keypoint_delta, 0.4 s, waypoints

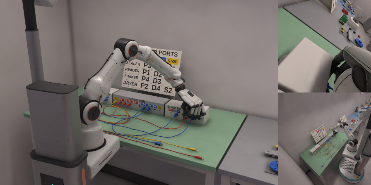R 314 795 1672, -1 100 -2, 83 -1 -55, 10, tips 20 45 153, 25 88 158, 10 64 89, -14 61 80, -31 59 73. Base. Camera 831, 0 35 94, 100 1 0

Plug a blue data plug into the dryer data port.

R479487473498501501506500496t501498502i500500499m500500502r501500501l499499501
